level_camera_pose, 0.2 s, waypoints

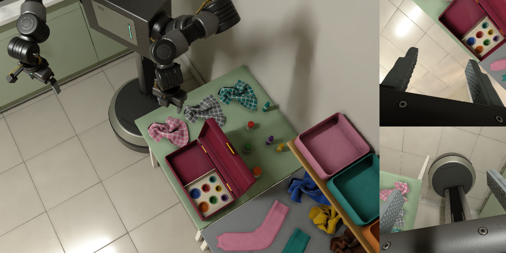R -498 1219 704, 0 100 0, -86 0 51, 110. L -29 1206 611, 0 100 1, 88 0 -47, 64. Base. Camera 1753, 3 91 40, 100 -3 0
R375805426500600500414500551110 L493801403500600501588500453064 B500500500

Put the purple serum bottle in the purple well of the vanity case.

R376805426 L502807404502600503584500446059
